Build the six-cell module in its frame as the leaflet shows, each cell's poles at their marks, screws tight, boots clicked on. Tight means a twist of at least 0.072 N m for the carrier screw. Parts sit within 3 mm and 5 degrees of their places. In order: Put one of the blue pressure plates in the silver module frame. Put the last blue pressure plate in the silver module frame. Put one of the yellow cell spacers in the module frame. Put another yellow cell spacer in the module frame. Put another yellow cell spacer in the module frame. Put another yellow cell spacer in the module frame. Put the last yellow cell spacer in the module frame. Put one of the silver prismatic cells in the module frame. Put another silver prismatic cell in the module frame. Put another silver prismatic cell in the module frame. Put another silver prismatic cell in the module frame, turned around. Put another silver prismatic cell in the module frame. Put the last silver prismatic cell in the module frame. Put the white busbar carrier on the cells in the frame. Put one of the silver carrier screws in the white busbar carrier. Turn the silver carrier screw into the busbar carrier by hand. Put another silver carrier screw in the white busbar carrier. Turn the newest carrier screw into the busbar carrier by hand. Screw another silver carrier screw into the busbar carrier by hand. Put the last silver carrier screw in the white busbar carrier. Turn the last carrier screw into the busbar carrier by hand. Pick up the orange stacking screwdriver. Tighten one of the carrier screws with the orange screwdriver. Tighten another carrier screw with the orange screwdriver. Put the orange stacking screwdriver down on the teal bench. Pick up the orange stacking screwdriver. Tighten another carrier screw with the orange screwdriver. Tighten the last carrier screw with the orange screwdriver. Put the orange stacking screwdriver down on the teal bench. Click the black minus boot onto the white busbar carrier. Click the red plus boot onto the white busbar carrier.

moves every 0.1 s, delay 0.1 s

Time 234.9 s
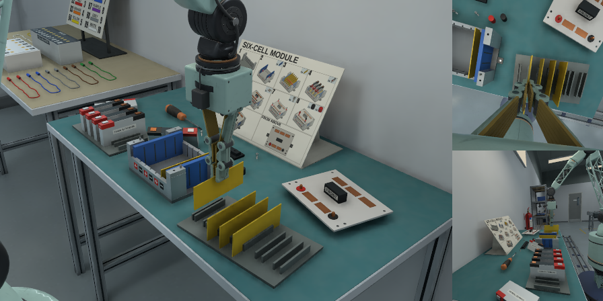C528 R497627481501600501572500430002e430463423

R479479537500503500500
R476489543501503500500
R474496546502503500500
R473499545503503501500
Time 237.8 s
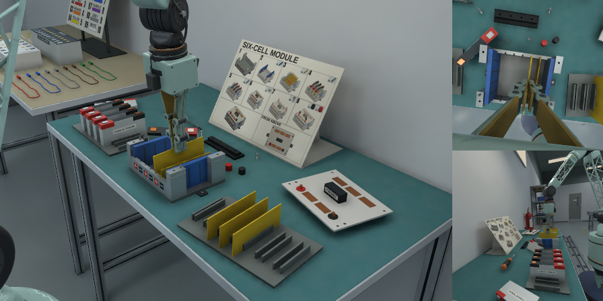C528 R471638526504600503563500422002e427470450

R502505502497500503500
R501505501499501502500
R501505500
R500505500
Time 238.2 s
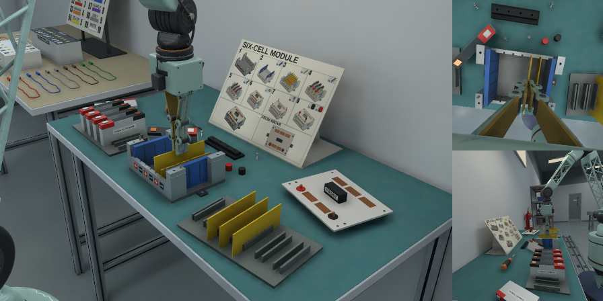C528 R471640527500600500563500422002e430472454

R500505500
R500504500
R500505500
R500505500
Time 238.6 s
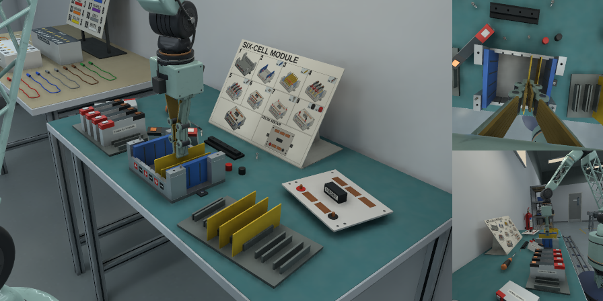C528 R471642527500600500563500422002e431473455

R500505500
R500505500
R500505500
R500505500
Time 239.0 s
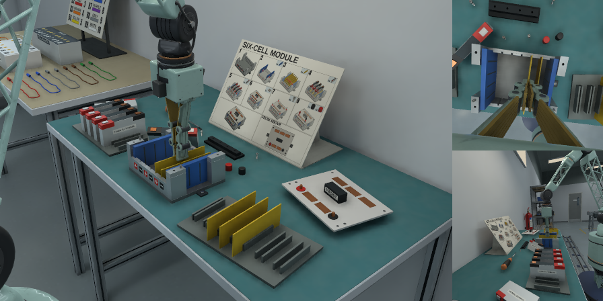C528 R471645527500600500563500422002e432474456

R500504500
R500505500
R500505500
hold
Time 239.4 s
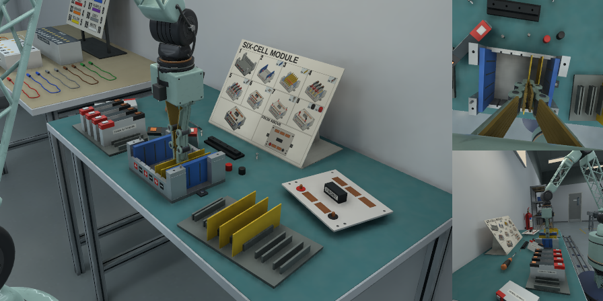C528 R471646526500600500563500422002e432474457

R500500500
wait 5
R500500501500500500514
R500500501500500500507
hold
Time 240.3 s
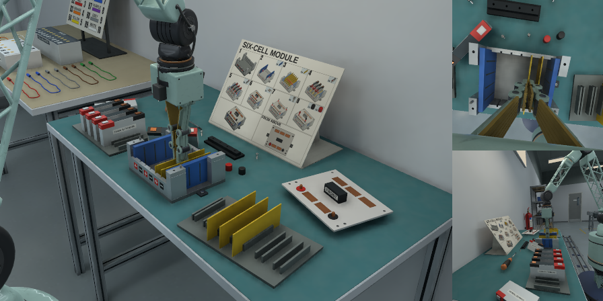C528 R471646527500600500563500422013e432474457

hold
R500496499
R500486499
R503477495500499500511
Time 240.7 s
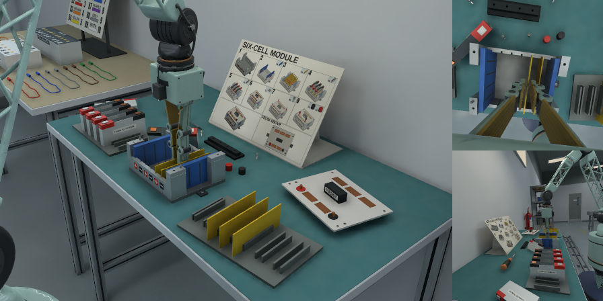C528 R471644527500600500563500422013e431473455

R509475486
R516480474499498500500
R523488462499498500500
R528496456500497500500
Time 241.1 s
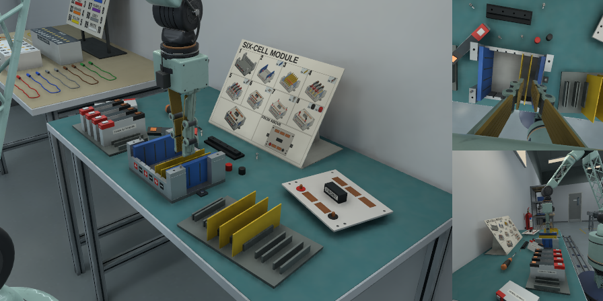C528 R477635517500600500565500424024e430469445

R529499454499497500500
R528500453499497500500
R529500453498497499500
R529500452498497499500
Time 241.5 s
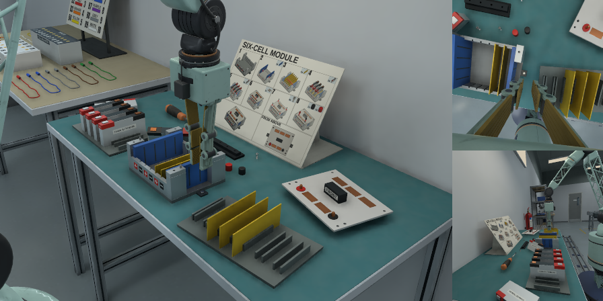C528 R489635497499600502568502427024e434467434

R529500454498497499500
R528501454
R527504457497498498500
R522509465497498498500
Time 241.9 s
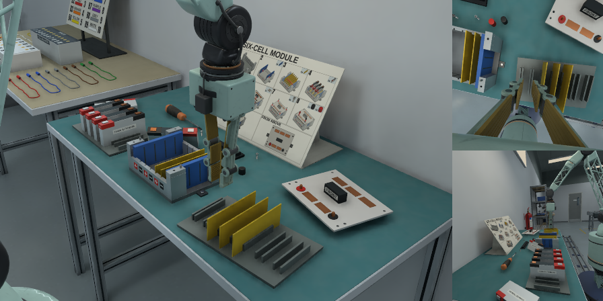C528 R501635478499600503571503429024e438466426

R514514478497498498500
R506514489
hold
R500502499
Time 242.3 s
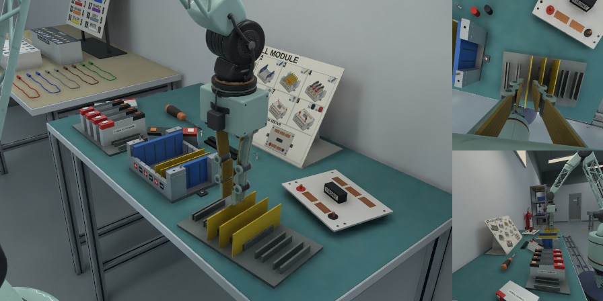C528 R505640472500600501572501431024e442467426

R500500500
hold
R500503500
R501510500
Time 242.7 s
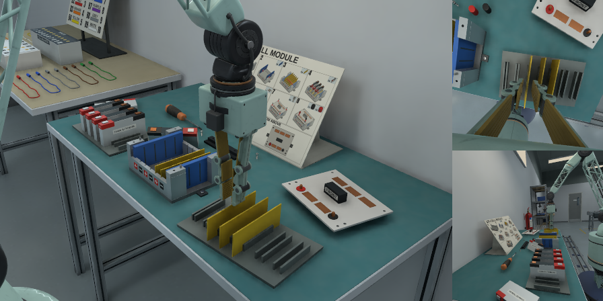C528 R505640472500600500572500431024e442467426

R501515500
R500516500
R499511499
R500505500
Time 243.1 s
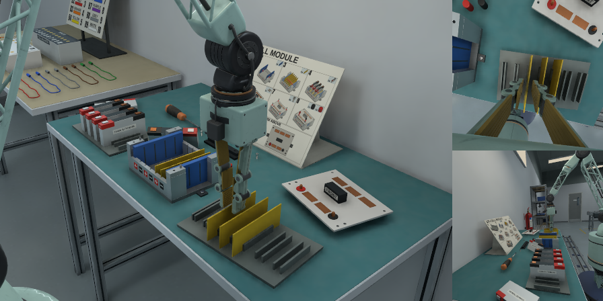C528 R505646472500600500572500431024e446469429

hold
hold
R500500500500500500476
hold
hold
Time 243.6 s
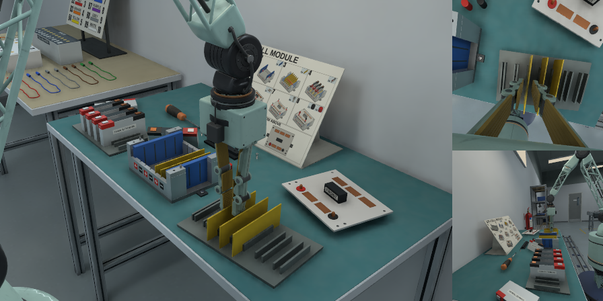C528 R505647472500600500572500431017e446469429

hold
hold
hold
R500495500
R500486500
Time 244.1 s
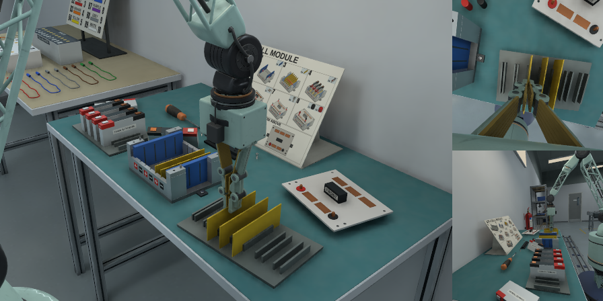C528 R505647472500600500572500431002e446469429

R500473500
R499460501
R495454507
R489457518500501500500
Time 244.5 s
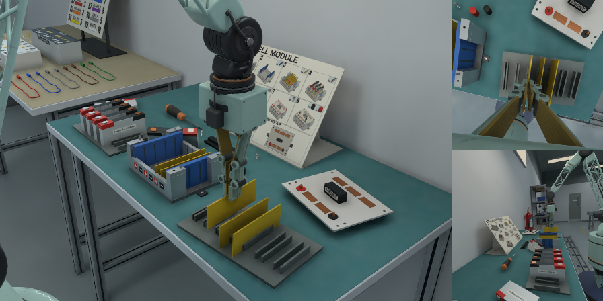C528 R505633472501600500572499431002e435464422

R482468529500502501500
R476480538500502501500
R472490544501502500500
R470496546502502500500
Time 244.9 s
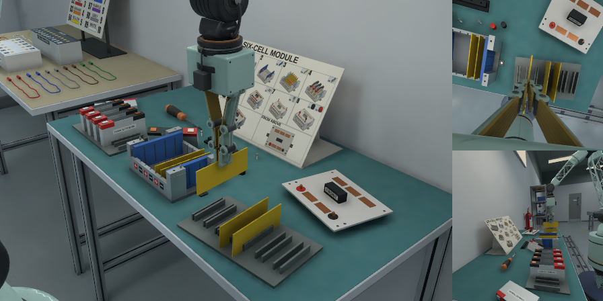C528 R497621485502600499570498429002e427462423

R469499546503502501500
R470500546504503501500
R470500546
R470500546503502501500
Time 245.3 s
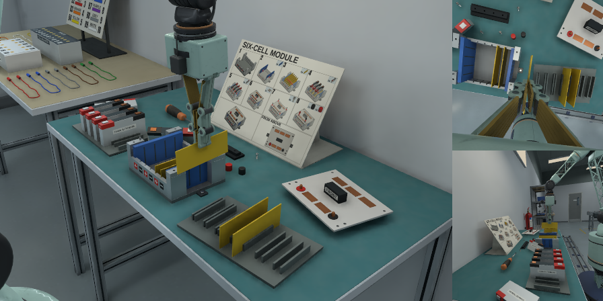C528 R484620504504600500567497426002e424463431

R470502546503502501500
R470507546503503501500
R473515542503502500500
R478525534503502501500
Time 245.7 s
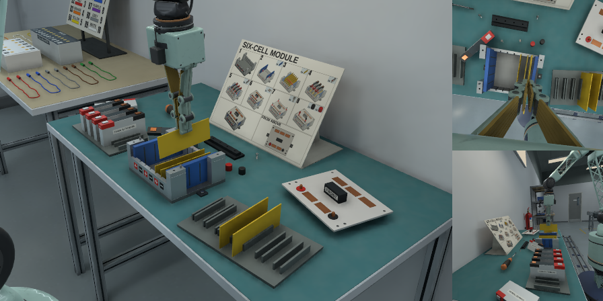C528 R472622523505600502564498423002e422466441

R484530523503501501500
R492527512
R496518504
R499509501
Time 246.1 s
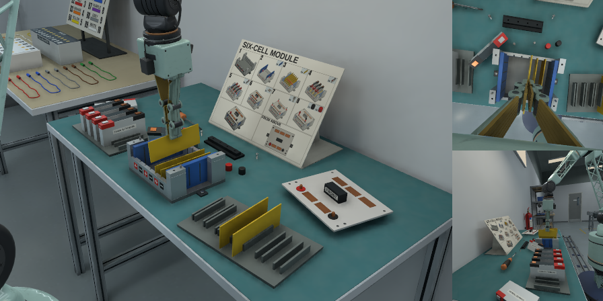C528 R467632531505600503563499422002e424469450

hold
R500500500
hold
hold
hold
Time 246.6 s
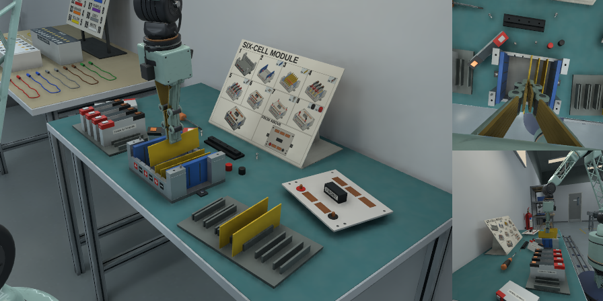C528 R466634531505600504563500422002e424470450

R500501501
R500503501
R500504500
R500504500
R500504499
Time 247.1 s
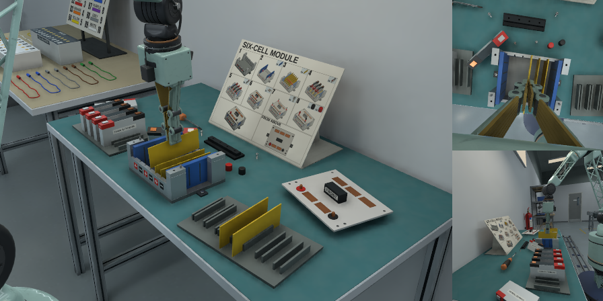C528 R466635531505600504563500422002e424470451

R499505499
R499505499
R499504499
R500504500
